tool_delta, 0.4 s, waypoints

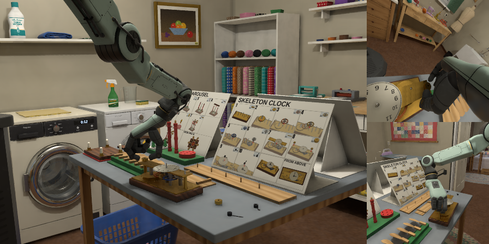R -142 339 1260, 0 100 0, -100 0 8, 15, tips 22 32 129, 23 81 130, 8 52 89, -13 48 80. Base. Camera 415, 0 16 99, 100 3 0

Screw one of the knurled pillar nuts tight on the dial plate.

R500500500500500500491t500504500i501491500m500500500r500500499 B500500500
